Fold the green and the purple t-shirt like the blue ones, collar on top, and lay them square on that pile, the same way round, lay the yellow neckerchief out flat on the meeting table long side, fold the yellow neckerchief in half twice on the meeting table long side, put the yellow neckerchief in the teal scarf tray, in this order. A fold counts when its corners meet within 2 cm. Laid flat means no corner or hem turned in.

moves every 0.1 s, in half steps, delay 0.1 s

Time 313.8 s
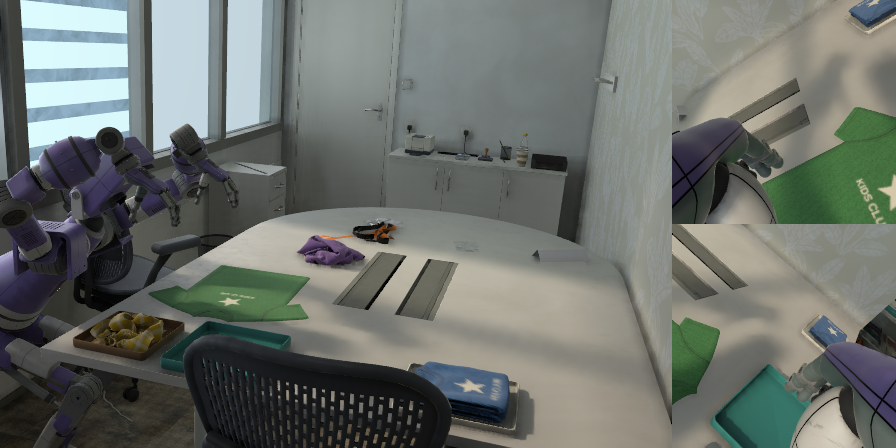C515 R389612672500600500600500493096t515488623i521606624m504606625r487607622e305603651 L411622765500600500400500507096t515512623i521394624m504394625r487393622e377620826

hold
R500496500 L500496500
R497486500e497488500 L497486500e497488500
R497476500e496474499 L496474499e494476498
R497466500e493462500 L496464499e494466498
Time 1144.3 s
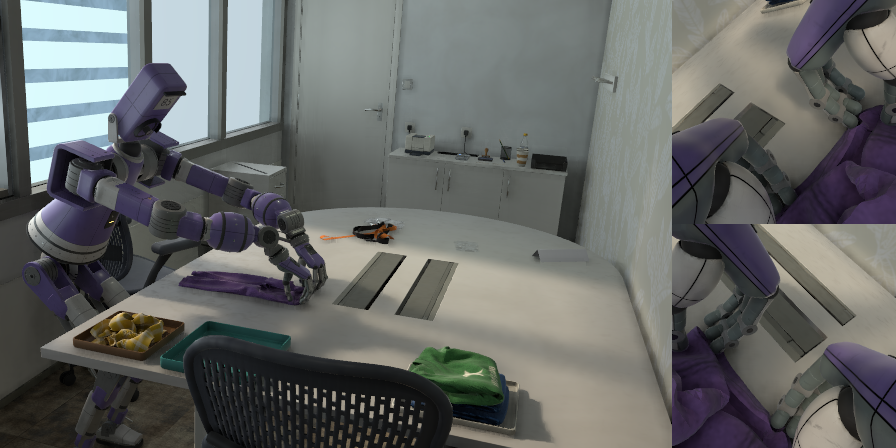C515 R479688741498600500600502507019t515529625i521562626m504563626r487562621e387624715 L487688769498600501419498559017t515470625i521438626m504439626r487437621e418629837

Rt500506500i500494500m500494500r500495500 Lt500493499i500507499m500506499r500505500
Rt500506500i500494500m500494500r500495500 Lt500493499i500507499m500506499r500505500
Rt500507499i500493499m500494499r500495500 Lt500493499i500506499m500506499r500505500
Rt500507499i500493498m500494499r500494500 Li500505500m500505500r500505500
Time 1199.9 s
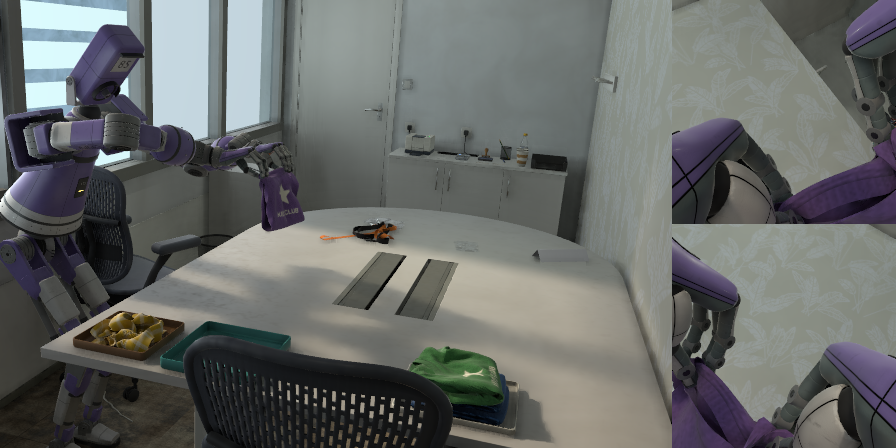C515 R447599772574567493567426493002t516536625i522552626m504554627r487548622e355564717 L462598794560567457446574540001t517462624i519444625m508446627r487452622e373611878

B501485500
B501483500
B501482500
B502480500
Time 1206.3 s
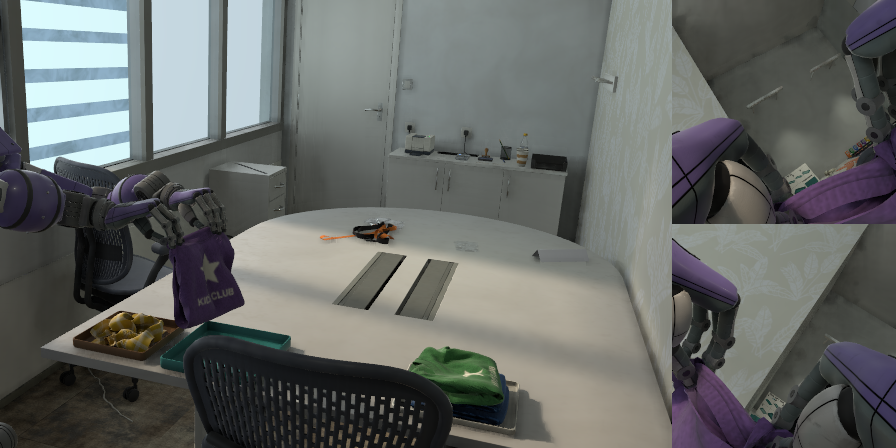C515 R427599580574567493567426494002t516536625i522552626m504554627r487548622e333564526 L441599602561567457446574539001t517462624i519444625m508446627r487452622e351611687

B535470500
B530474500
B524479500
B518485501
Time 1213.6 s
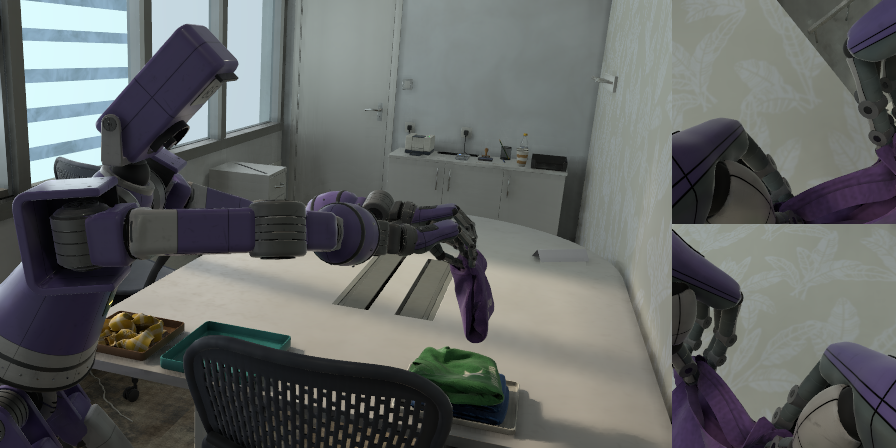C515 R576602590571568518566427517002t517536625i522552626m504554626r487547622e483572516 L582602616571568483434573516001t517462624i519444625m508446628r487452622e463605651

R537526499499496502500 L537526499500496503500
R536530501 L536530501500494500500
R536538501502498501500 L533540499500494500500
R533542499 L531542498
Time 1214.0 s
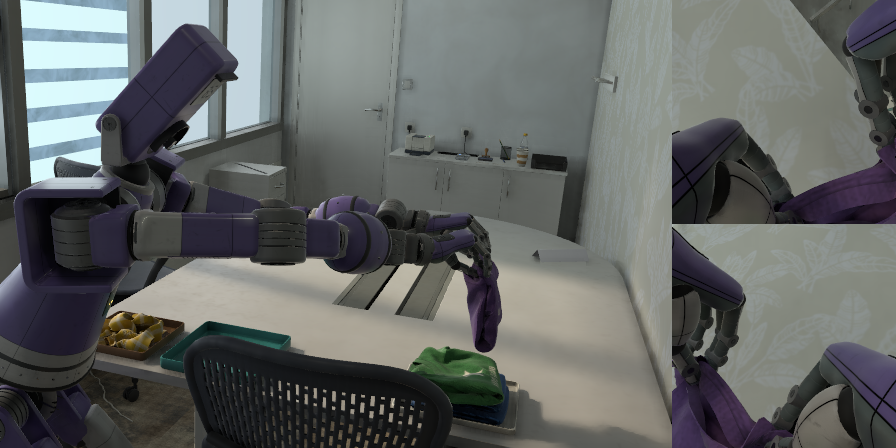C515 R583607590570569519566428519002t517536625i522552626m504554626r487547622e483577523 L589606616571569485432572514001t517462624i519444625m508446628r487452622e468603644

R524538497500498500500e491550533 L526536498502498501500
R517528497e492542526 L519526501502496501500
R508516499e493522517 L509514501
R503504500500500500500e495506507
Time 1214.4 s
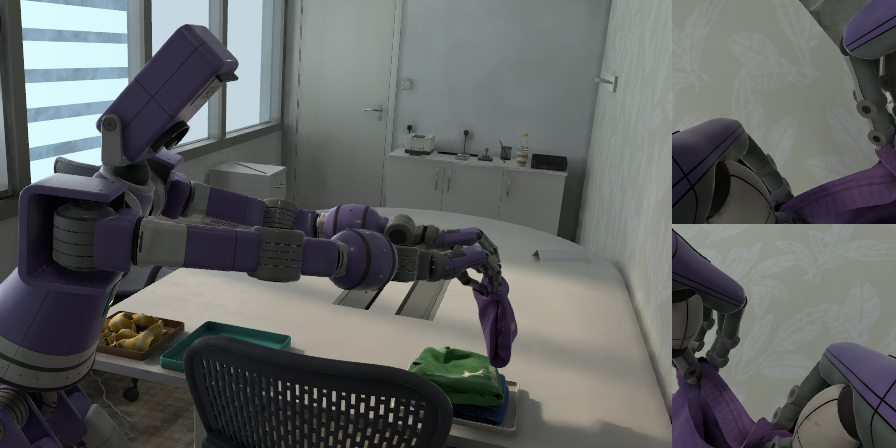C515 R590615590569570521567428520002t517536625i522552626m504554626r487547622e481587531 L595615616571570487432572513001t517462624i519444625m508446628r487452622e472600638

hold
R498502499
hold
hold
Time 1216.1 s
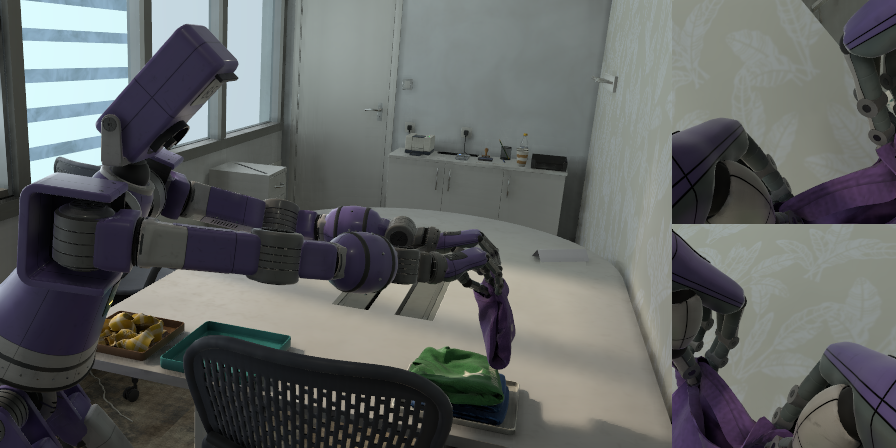C515 R590616590569570521567428520002t517536625i522552626m504554626r487547622e481588532 L596616616571570488432572513001t517462624i519444625m508446628r487452622e472600637

hold
R501510498 L500510500
R501522498 L500522500
R501534498 L498532499
R500538497 L498538499
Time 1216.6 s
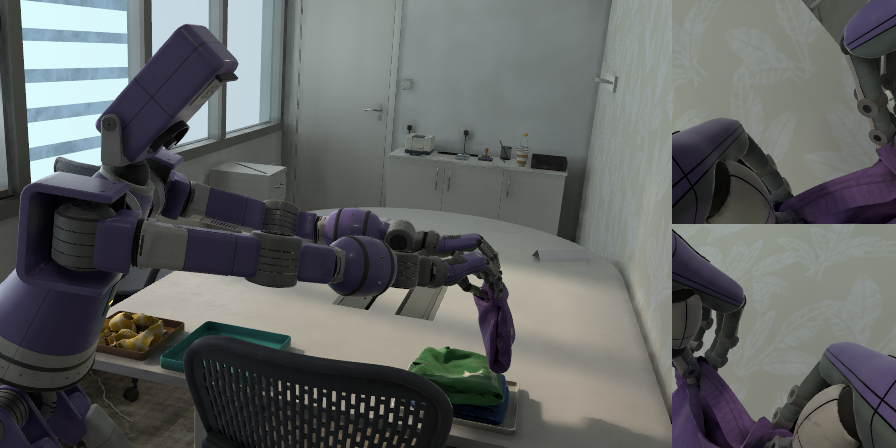C515 R590619590569570521567428520002t517536625i522552626m504554626r487547622e481589533 L596619616571570488432572513001t517462624i519444625m508446628r487452622e472601637

R498538499 L498540499
R499536502 L497536500
R490534503 L489534505499500502500
R479532505499502502500e502522472 L481532506499502502500
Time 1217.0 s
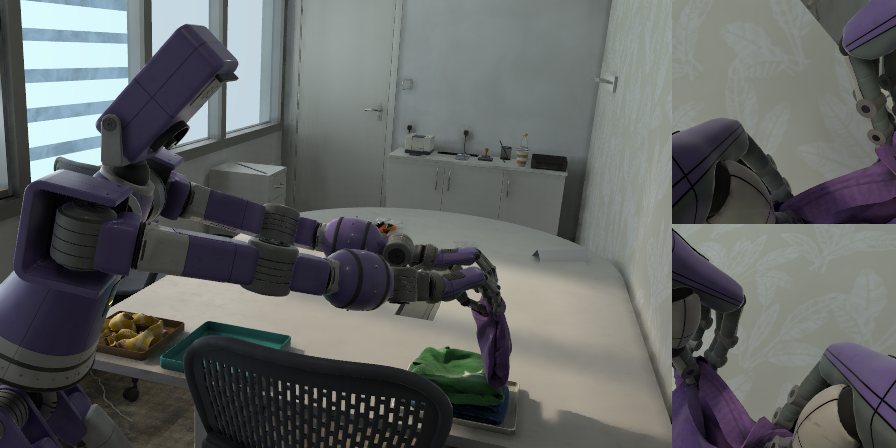C515 R590627590569570521567428520002t517536625i522552626m504554626r487547622e478595538 L595627616571570487432572513001t517462624i519444625m508446628r487452622e472603635

R472530505499504502500e505522462 L474530506500502503500
R469528505499504502500e505518465 L470528508500502503500
R470530508499504502500e503516475 L471530514500504503500
R473528508500504503500 L475528512
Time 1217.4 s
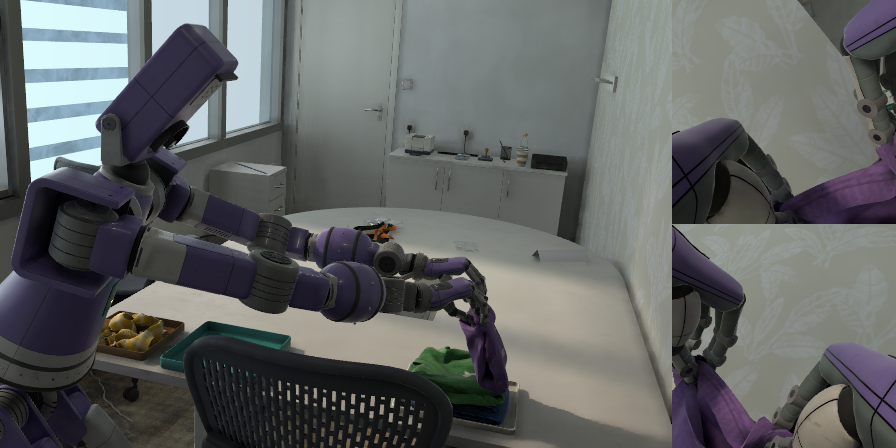C515 R585633591568570519568429519002t517536625i522552626m504554626r487547622e479599531 L590633617569571487430570513001t517462624i519444625m508446628r487452622e468610639

R475528507499504504500 L477530508499504502500
R477530505498504503500 L477532505500506503500
R478528507499504502500 L478528507500506503500
R477530508500504503500 L478530507500506503500
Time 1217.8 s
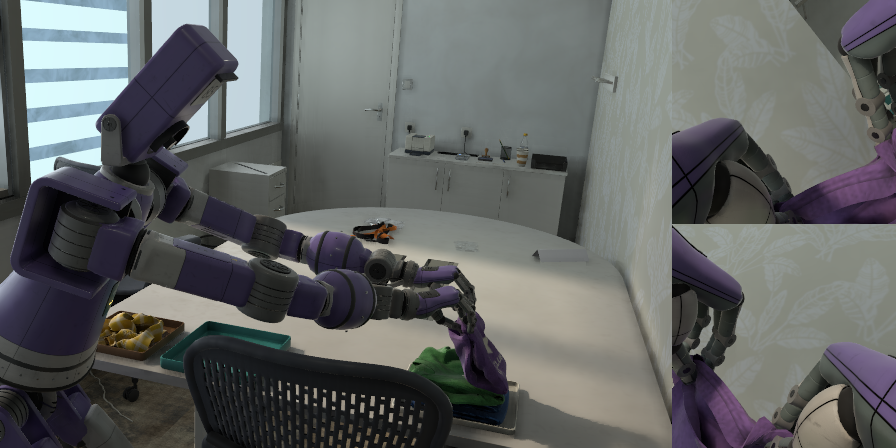C515 R579640592568572516570431517002t517536625i522552626m504554626r487547622e478602529 L584641619567572484430569517001t517462624i519444625m508446628r487452622e464613645

R481524506 L482526504
R487516505499502502500 L487518505500504503500
R493510503 L492510501
hold
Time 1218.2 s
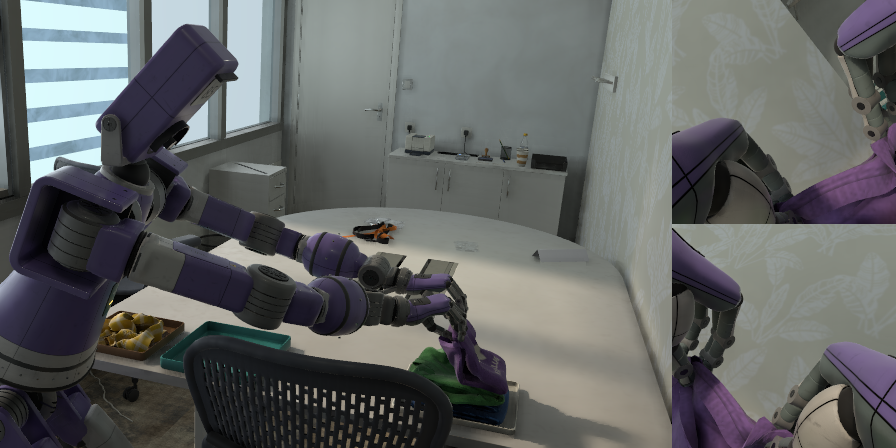C515 R575645594567573514571432515002t517536625i522552626m504554626r487547622e477605529 L581645620566573483429568519001t517462624i519445625m508446628r487452622e462612649

hold
L500498500
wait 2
R494506501499500502500 L496504502
R492512501 L493510503499502502500
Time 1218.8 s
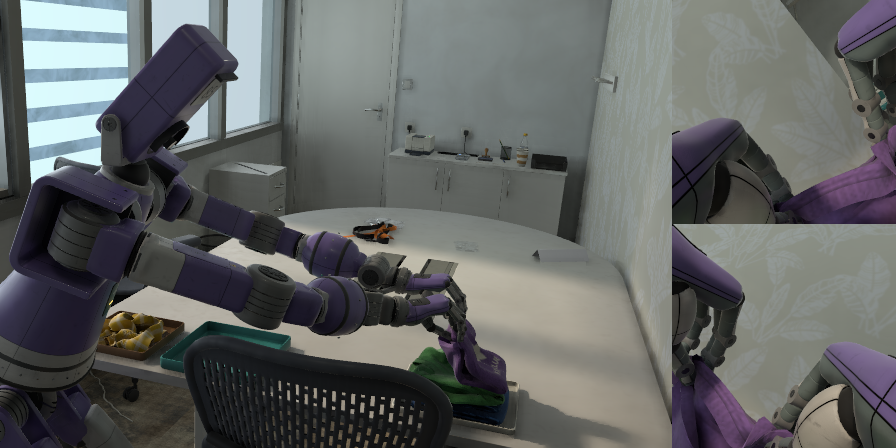C515 R575645594567573514572432515002t517536625i522552626m504554626r487547622e477606529 L581646620565574482429568519001t517462624i519445625m508446628r487452622e462611649

R488518504499502504500 L489518505500502503500
R487522505499504504500 L487520508502502504500
R485526507499502504500 L485526507501504506500
R485526504499502504500 L487522505501504506500
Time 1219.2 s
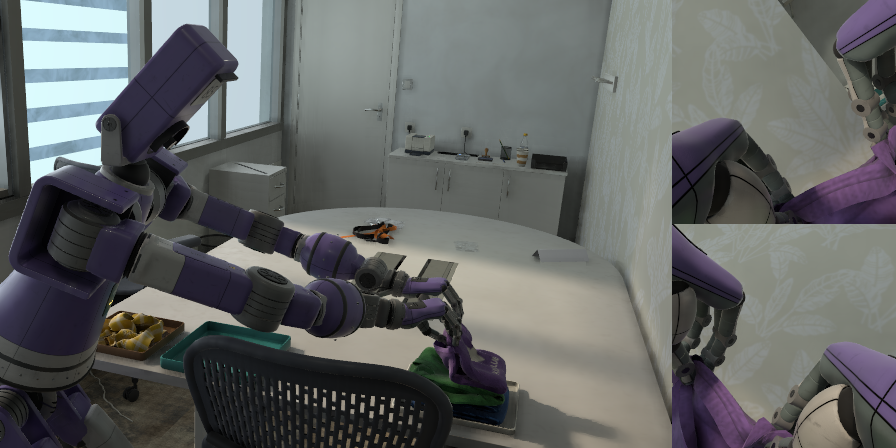C515 R572649595565575513573434514002t517536625i522552626m504554626r487547622e476607530 L578649621564575482428566521001t517462624i519445625m508446628r487452622e461611651

R486524502498502506500 L488524504501504506500
R488526504498502506500 L488526504501504506500
R488526504498502506500 L489524505501504506500
R488528504500502507500e497502508 L489526502503504507500
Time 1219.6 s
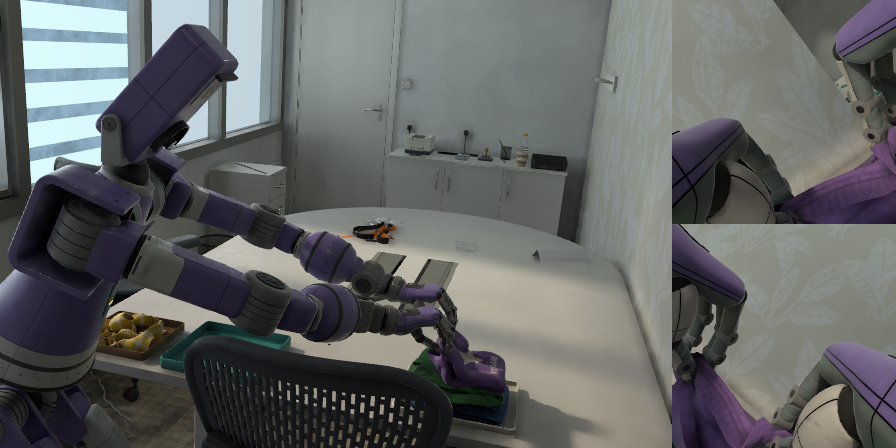C515 R569654596562577511576437514002t517536625i522552626m504554626r487547622e475610531 L575655622560577480426563524001t517462624i519445625m508446627r487452622e462607652

R490526503499500509500 L490524503504502508500
R490524503497500508500 L490528503504502508500
R490526503497500508500 L490526503503502507500
R492526501499500509500 L492524501501502508500
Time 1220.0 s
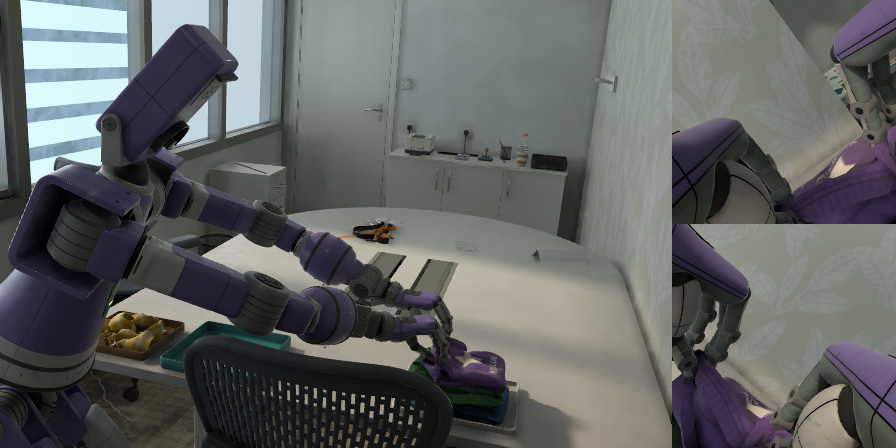C515 R566660596558581510580441514002t517536625i522552626m504554626r487547622e474611533 L573661622556581481424559527001t517462624i519445625m508446627r487452622e463606652

R493522500500500507500 L494522501501502508500
R494518501499500504500 L496516502501502506500
R497510500 L497508500
hold
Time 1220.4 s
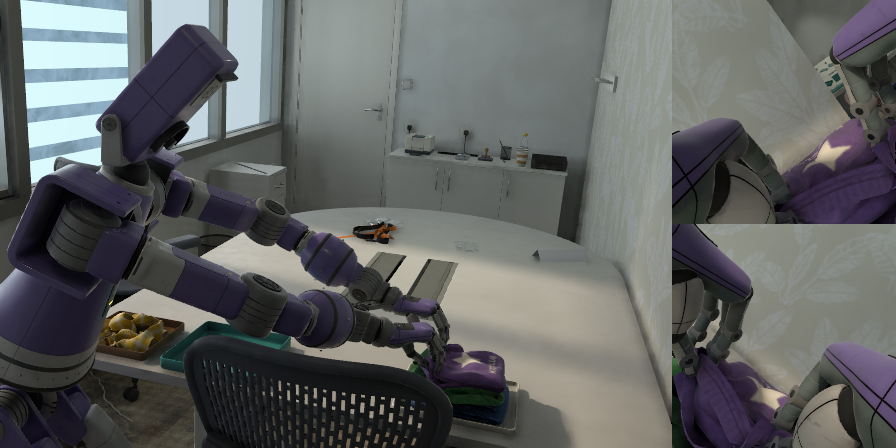C515 R565665597554584509582445515002t517536625i522552626m505554626r487547622e473612535 L571665623551584481421555528001t517462624i519445625m508446627r487452622e464604651

hold
hold
R499506504500502503500 L501506506502502501500
R496510509499504504500 L500510510502504504500
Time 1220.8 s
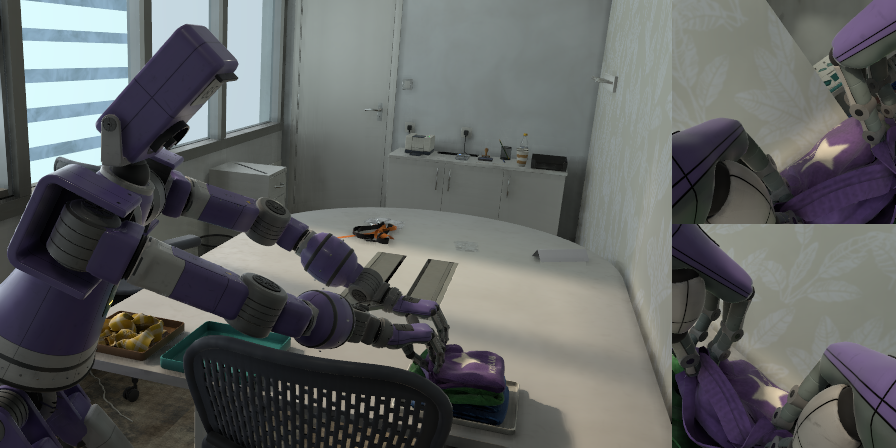C515 R565666597554584509583446514002t517536625i522552626m505554626r487547622e473612535 L571666623551584481421554529001t517462624i519445625m508446627r487452622e464604651

R497506508 L501504508
hold
hold
hold
hold
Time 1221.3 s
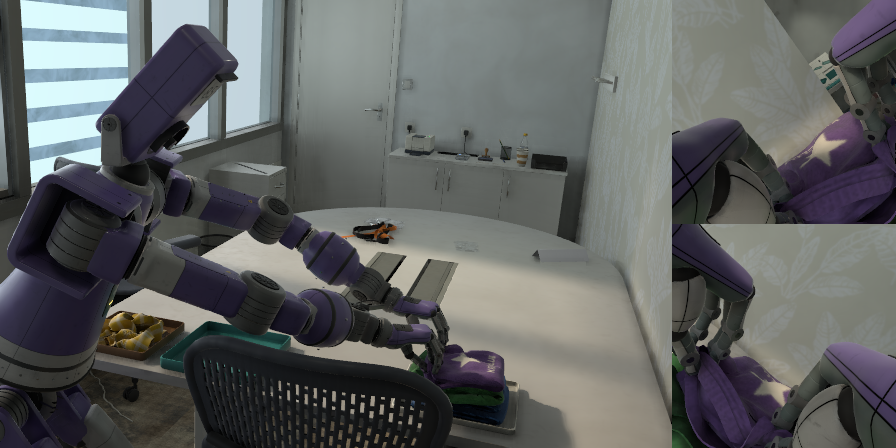C515 R564667598552585508584447513002t517536625i522552626m505554626r487547622e472612538 L571667624549585481421553531001t517462624i519445625m508446627r487452622e466602649

Rt502529487i497481491m500491495r500502500 Lt501474488i500513494m497512493r500499500
R500500500499500502500t500512495i498496498m500502498r500512501 L500500500502500501500t500490495i501501498m496501497r500491500
Rt499492499i499515500m500514499r500521500 L500500500500500503500t498510499i501488500m497486498r500481500
R500498500499500504500t499485500i500519500m500517499r500523501 L500498503500500503500t498517501i502484501m499485500r500480500
R498496499t499482501i500521499m500516500r501512499 L500498503502500504500t498519501i501485501m499483499r501487499
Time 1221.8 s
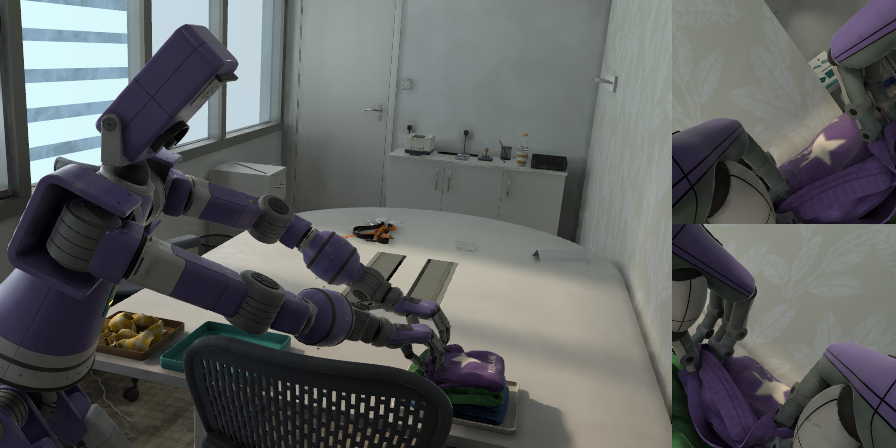C515 R564667598552585508584448513007t516536624i521557626m504560625r487559623e472612538 L571667624549585481420552531007t517463623i520440624m505442626r487442622e466602649

R497494500499500504500t499489500i500510499m500508500r501506499 L499498502502500504500t499510501i501493500m499491499r501492499
R497496500498500506500t500497500i500502499m500502500 L497496500501502506500t500503500i500499500m500497499
R496494502500500507500i500498500m500499500 L495494504503502507500r500498500
R494494501499500509500t500501500 L495492504504502508500t500499500
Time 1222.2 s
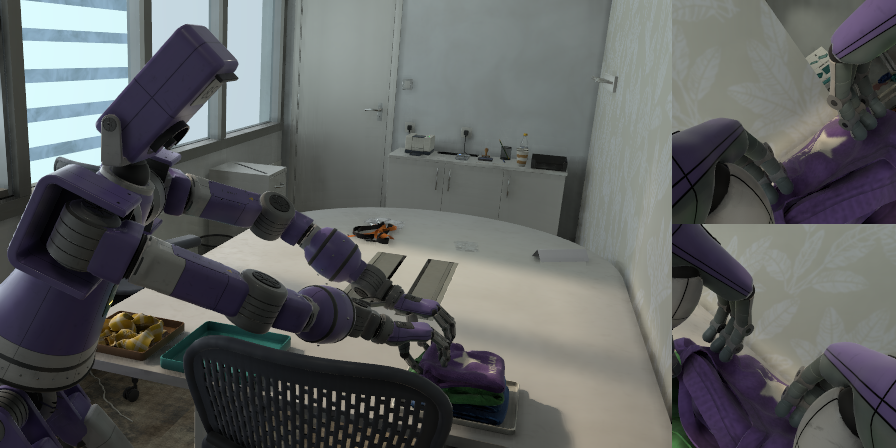C515 R564666598548587507586451514040t515520624i521574625m504574625r488573622e473611537 L571666625546587482419549532038t515480624i521427625m504427625r488427621e467599649

R493492500499500509500 L493492503503502510500
R493492500500500507500 L494492501501502508500
R496494499498500506500 L496494502503500507500
hold
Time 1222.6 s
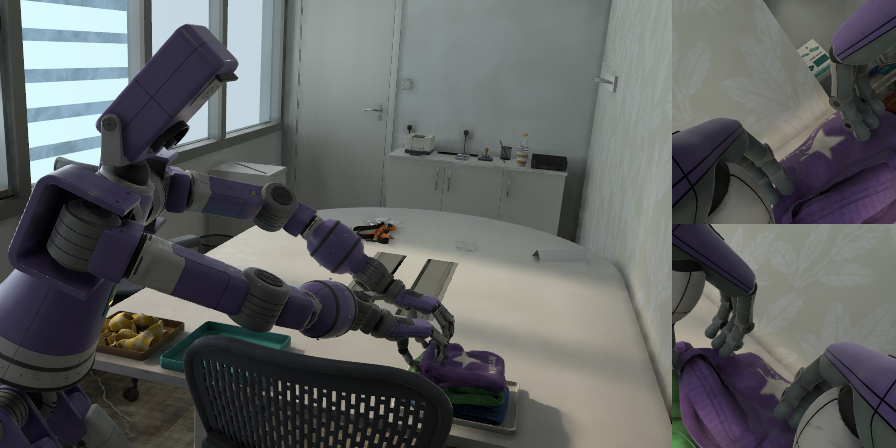C515 R562665598544590507589456514038t515520624i521573626m504573625r488573622e474610535 L570665625541590483417544534037t515479624i521427626m504427625r488427621e468594649

hold
hold
R500500500
R500498500502500501500 L498498499500502500500
R496490499501500506500 L496490499502504504500
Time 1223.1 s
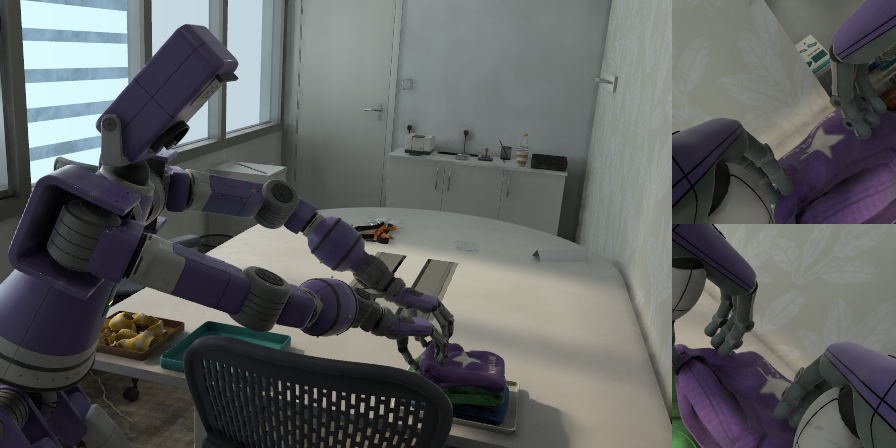C515 R562664598542591506590458514037t515521624i521573626m504573625r488573622e474609535 L569664626539591484416542534037t515479624i521427626m504427625r488427621e469593649

R490480497499498512500 L492480504505504511500
R488468496497496518500 L491470509507504517500
R489460495495496521500 L492462511508504520500e515434482
R486460495496496519500e517464483 L494458513507504517500e506450492
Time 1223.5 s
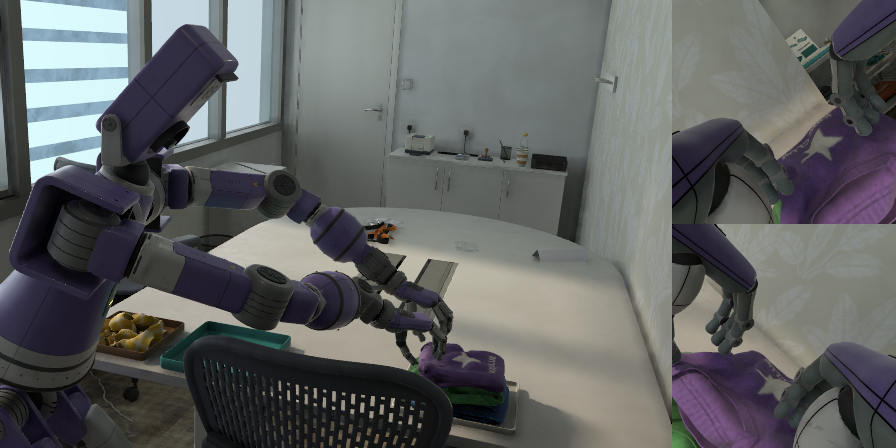C515 R560660598534594506592465516037t515521624i521573626m504573625r488573622e476606531 L568661627532594486414535538037t515479624i521427626m504427625r488427621e471584648

R485460494497498515500 L496460517505504513500e497464500
R486460492497498510500 L497458518505502511500e498470503
R487460491497496510500 L497460518505502511500e498474503
R489458487497496510500 L498458516505502511500e499476502
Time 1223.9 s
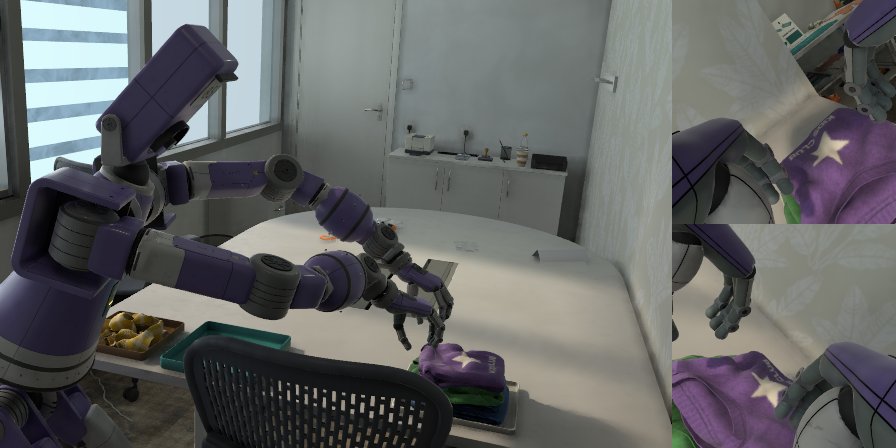C515 R556652596523597504595476518037t515521624i521573626m504573625r488573622e480599527 L566652630521597490412524541037t515479624i521427626m504427625r488427621e471575647

R490458486497498510500 L497460518505504511500e497480500
R493458485497498510500 L500458517505504511500e499482494
R496460485497498510500 L500460517505502511500e500484493
R496468485497498510500 L501470513504502508500
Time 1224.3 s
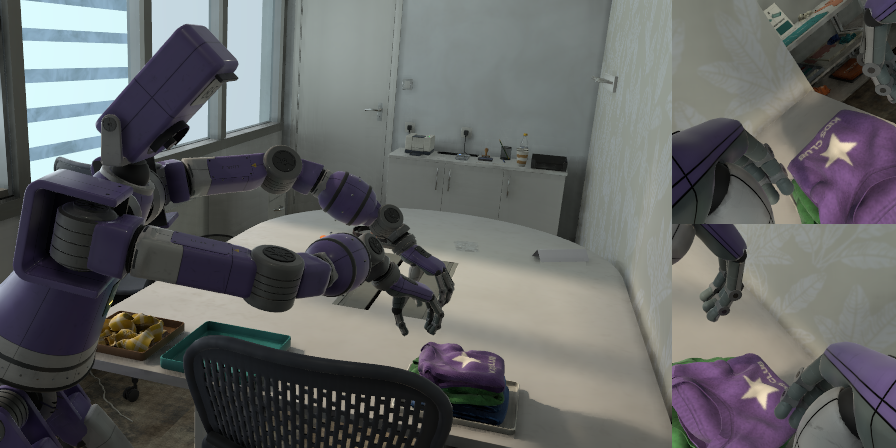C515 R554642593516599503596484521037t515521624i521573626m504573625r488573622e482594522 L566642634514599493412515544037t515479624i521427626m504427625r488427621e471571647

R498474489500498507500 L503474510502502504500
R500488493499498504500 L501486506
L500496503502500501500
R500500500
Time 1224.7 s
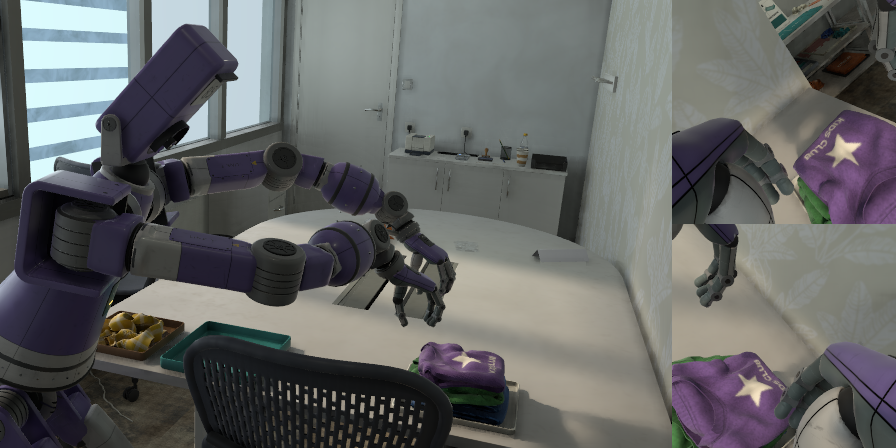C515 R553637591510599502597490523037t515521624i521573626m504573625r488573622e482591520 L566637636510599495412511546037t515479624i521427626m504427625r488427621e471569646

L501500498
B499500500
L500500500 B493500497
B483501492
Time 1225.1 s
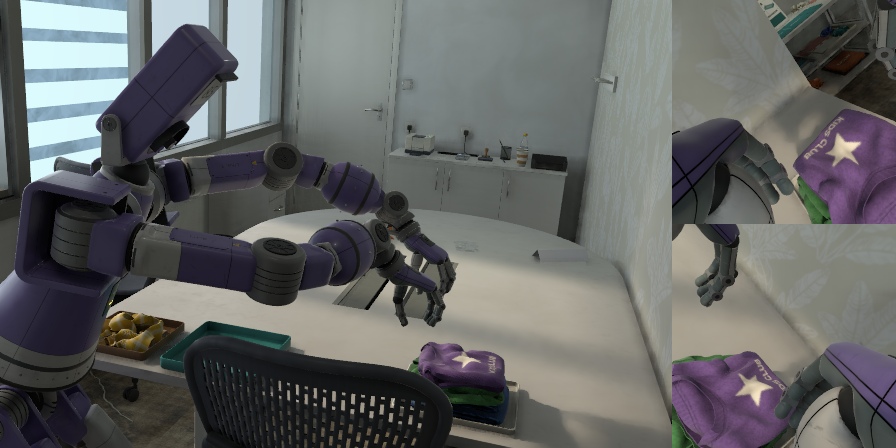C515 R553637591510599502597490523037t515521624i521573626m504573625r488573622e482591520 L566637636509599495412510546037t515479624i521427626m504427625r488427621e471569646

B470502486
B458503481
B448504477
B442505474
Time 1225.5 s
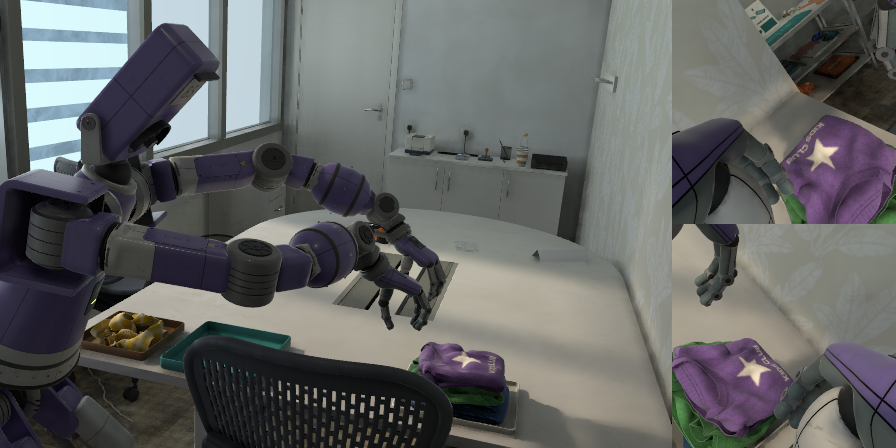C515 R542637585510600502598490519037t515521624i521573626m504573625r488573622e469591517 L557638630509600495413510549037t515479624i521427626m504427625r488427621e463569643

B438505472
B437505471
B439505473
B444505475
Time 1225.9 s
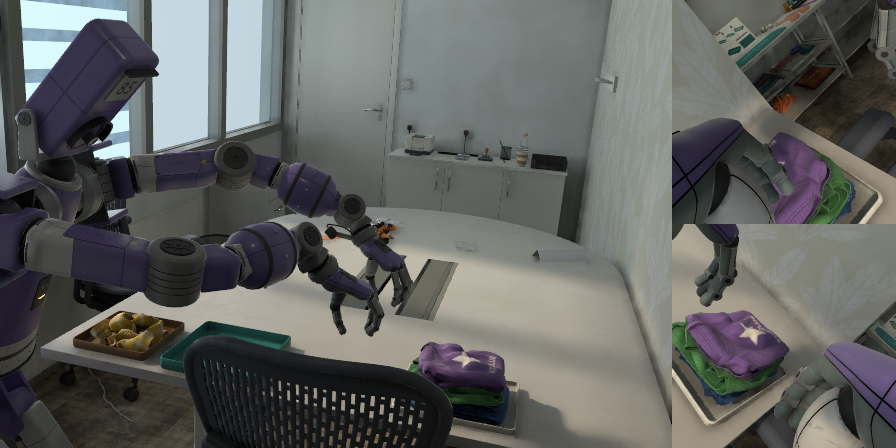C515 R516637573510599501599490511037t515521624i521573626m504573625r488573622e438591512 L535637617508599494418510556037t515479624i521427626m504427625r488427621e442569638

B449504477
B457503480
B468502485
B481501491
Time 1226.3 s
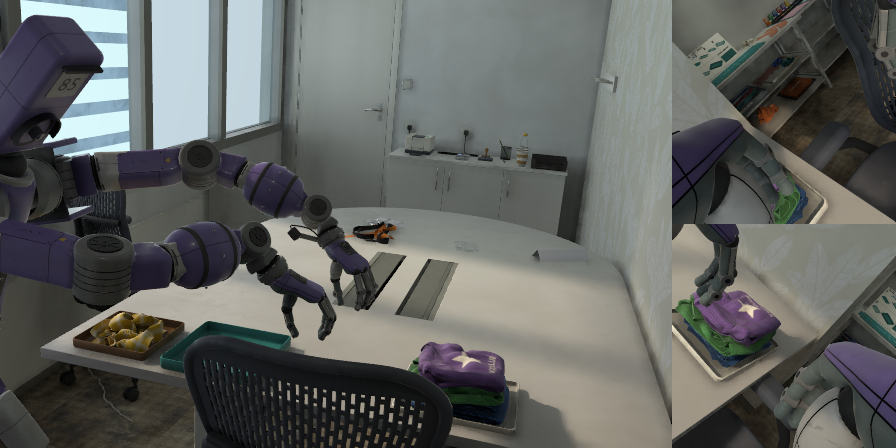C515 R496637566510599500599490504037t515521624i521573626m504573625r488573622e411591510 L517637609508599494422510561037t515479624i521427626m504427625r488427621e425569635

B492501496
B492501498
B481501495
B466502492
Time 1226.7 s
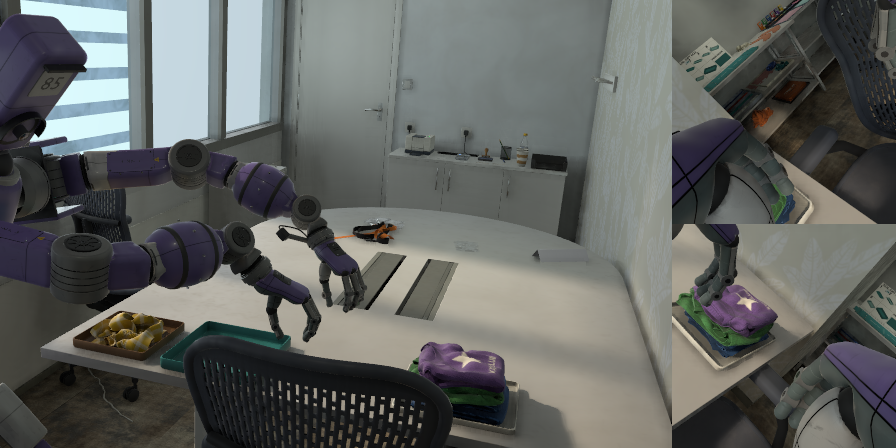C515 R489637564510599500599490502037t515521624i521573626m504573625r488573622e404591510 L511638606508599494423510563037t515479624i521427626m504427625r488427621e420569635

B453503489
B445504487
B441504486
B441504486
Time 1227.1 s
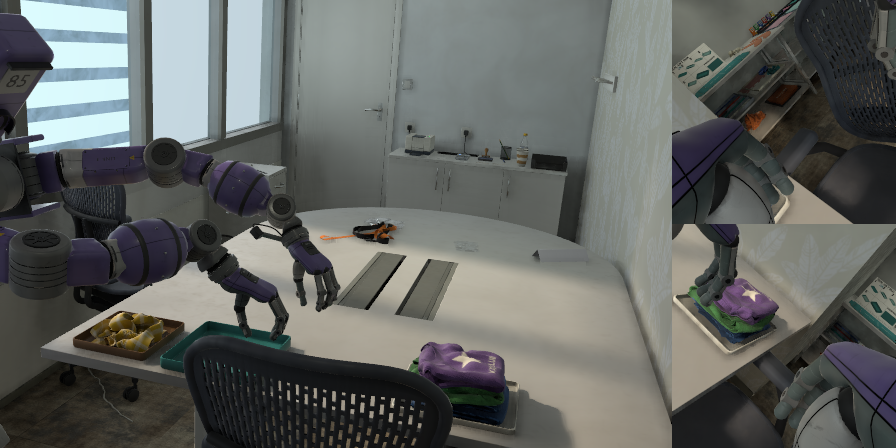C515 R473637563510599500599490499037t515521624i521573626m504573625r488573622e384591512 L496637605508599493425510565037t515479624i521427626m504427625r488427621e404569636

B444504486
B452504488
B463503491
B476502494
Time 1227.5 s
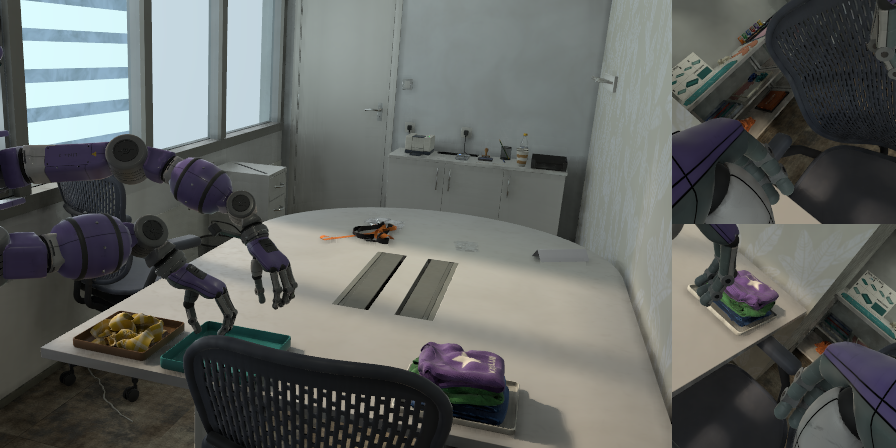C515 R445636564511599499599489494037t515521624i521573626m504573625r488573622e358591516 L470637604508599493428510569037t515479624i521427626m504427625r488427621e383569639

B490501497
B496503499
B492508500
B484515500
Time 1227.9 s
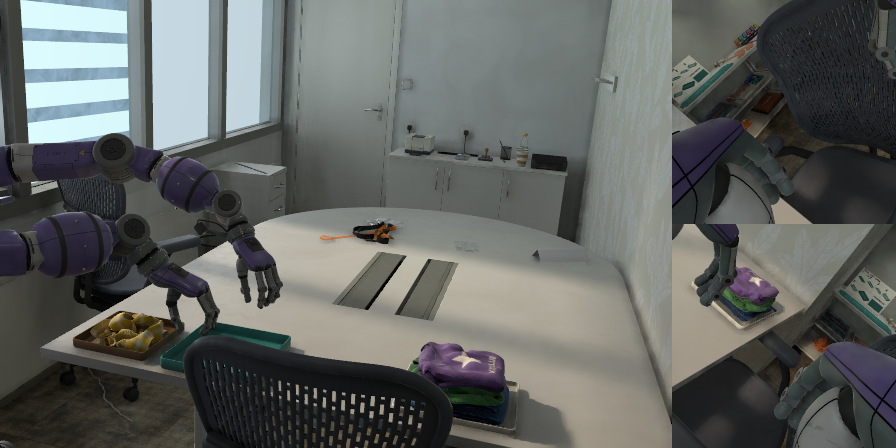C515 R439637564510599499599489493037t515521624i521573626m504573625r488573622e351591518 L464637604508599493429510569037t515479624i521427626m504427625r488427621e377569641

B476522500
B470528500
B467531500
B465533500
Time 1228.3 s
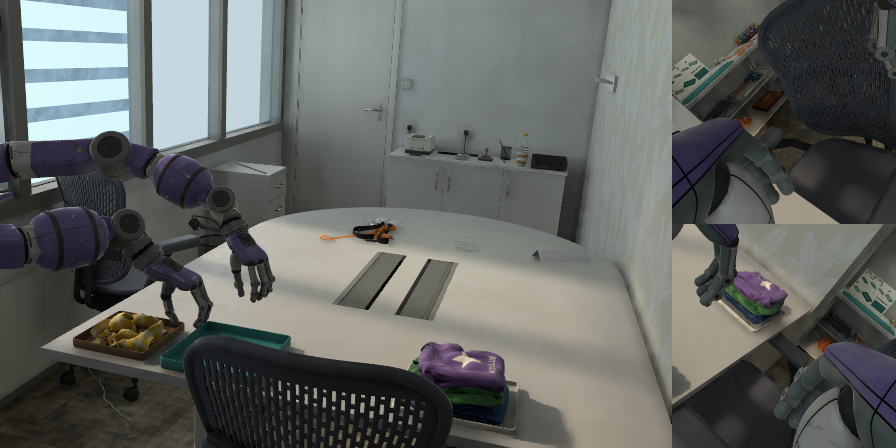C515 R432637575510599499599490493037t515521624i521573626m504573625r488573622e344591529 L458637615507599493429510569037t515479624i521427626m504427625r488427621e370569652

B465533499
B467532499
B469530500
B472526500
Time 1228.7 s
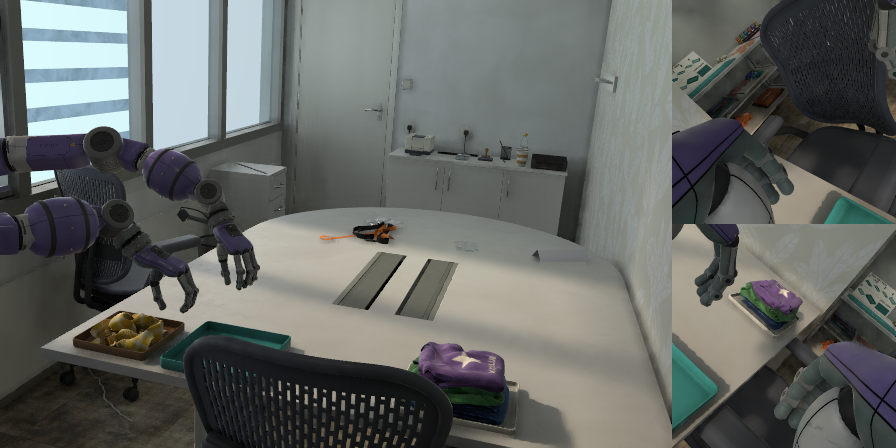C515 R421637593510599499599490493037t515521624i521573626m504573625r488573622e333591547 L447637633508599493429510570037t515479624i521427626m504427625r488427621e360569670

B478520500
B485514500
B492507500
B498503500
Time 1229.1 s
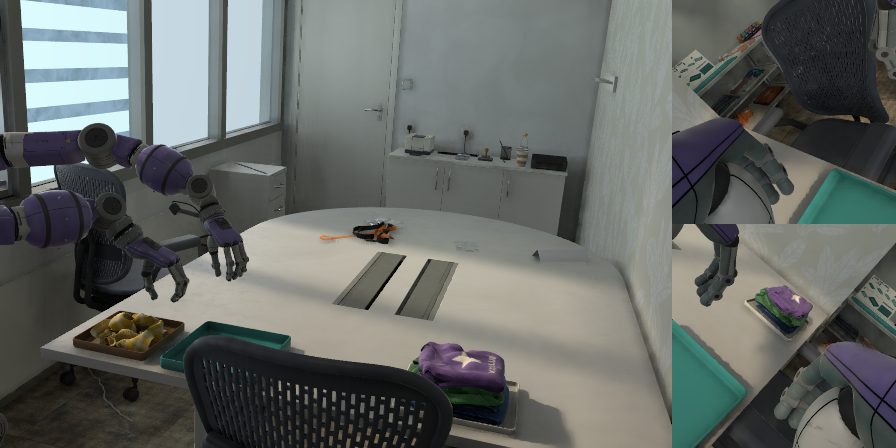C515 R414637605510599499599490493037t515521624i521573626m504573625r488573622e326591559 L439637645508599493429511570037t515479624i521427626m504427625r488427621e352569681

B501504500
B501508500
B500513500
B499518500
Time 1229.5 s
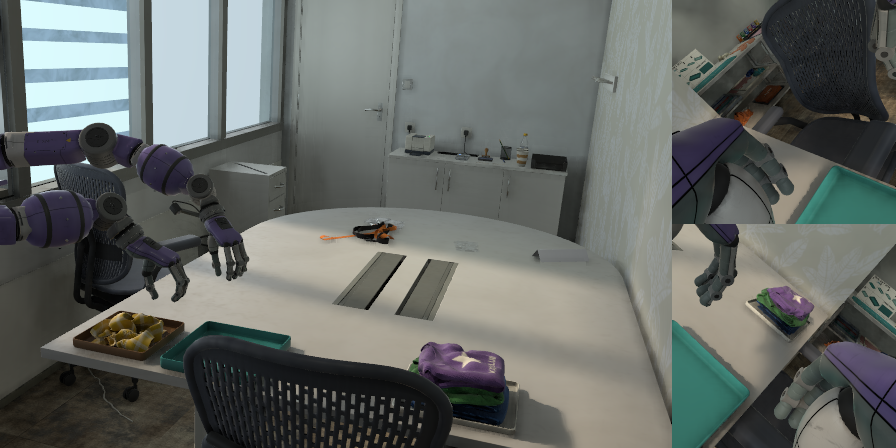C515 R414637606510599499599490493037t515521624i521573626m504573625r488573622e326591561 L440637646507599493429510570037t515479624i521427626m504427625r488427621e353569683

B500522500
B500525500
B500528500
B500531500
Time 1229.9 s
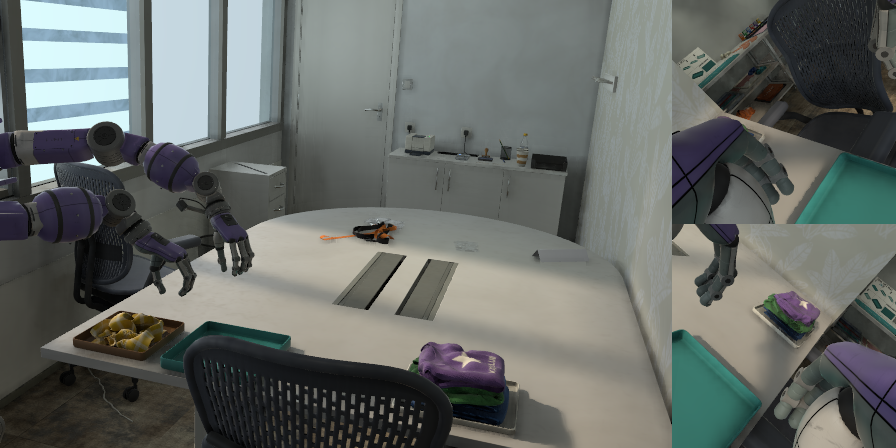C515 R417637615510599499599490493037t515521624i521573626m504573625r488573622e328591569 L442637655508599493429510570037t515479624i521427626m504427625r488427621e355569692

B500533500
B500535500
B500536500
B500538500
